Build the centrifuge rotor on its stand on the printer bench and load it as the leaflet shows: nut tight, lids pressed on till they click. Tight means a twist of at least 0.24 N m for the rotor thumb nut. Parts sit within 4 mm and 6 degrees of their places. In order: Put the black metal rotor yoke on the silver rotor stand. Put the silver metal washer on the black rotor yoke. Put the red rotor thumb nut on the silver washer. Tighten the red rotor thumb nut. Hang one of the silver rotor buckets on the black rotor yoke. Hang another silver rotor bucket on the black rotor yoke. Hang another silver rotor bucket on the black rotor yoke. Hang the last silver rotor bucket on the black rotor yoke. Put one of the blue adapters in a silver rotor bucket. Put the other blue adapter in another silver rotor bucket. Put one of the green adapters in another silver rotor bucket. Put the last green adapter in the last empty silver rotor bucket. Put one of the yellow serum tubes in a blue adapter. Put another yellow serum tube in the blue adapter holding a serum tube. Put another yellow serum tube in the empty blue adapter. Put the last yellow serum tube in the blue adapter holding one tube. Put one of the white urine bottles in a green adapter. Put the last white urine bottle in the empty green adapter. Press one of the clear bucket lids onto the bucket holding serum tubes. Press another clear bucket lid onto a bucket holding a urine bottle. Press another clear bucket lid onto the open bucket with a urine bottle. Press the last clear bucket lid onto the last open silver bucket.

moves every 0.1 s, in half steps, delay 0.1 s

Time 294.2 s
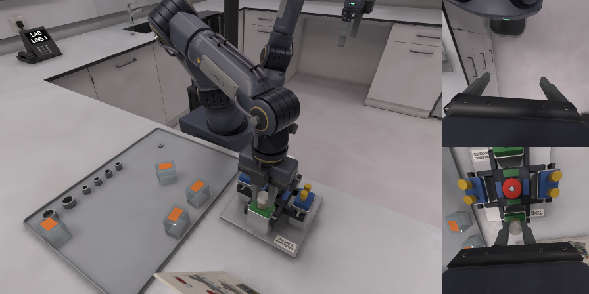C539 R520614345500600500583500444032e472531402 L601563469500600500562500578110e575515542

R499498503
hold
R499490503
R499474503e495498504
R496456506500502500520
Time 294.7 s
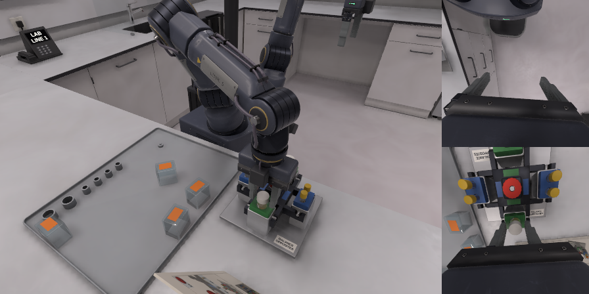C539 R520613345500600500583500444040e472531403 L601563469500600500562500578110e575515542

R487442511
R475448518500504500500
R457472527500504500500
R439502537500504500500
R429526543500504500500
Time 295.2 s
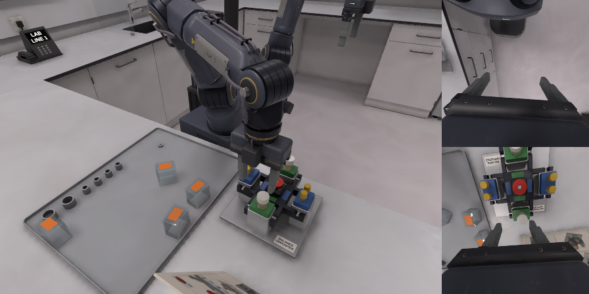C539 R514603348500600500581500442060e471526411 L601563469500600500562500578110e575515542

R423540545500504500500
R423546545500504500500
R424546547500504500500
R424546547500504500500
R429542543
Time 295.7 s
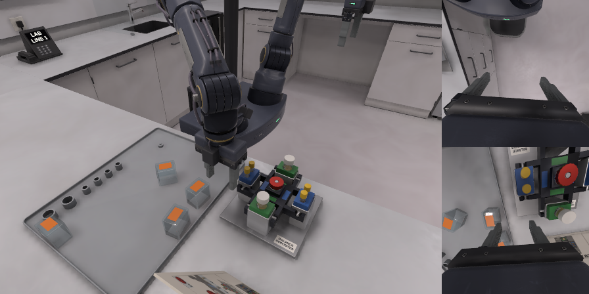C539 R494613360501600500579499439060e473518426 L601563469500600500562500578110e575515542

R439536537501504502500
R453526528
R467520521
R481510511
hold
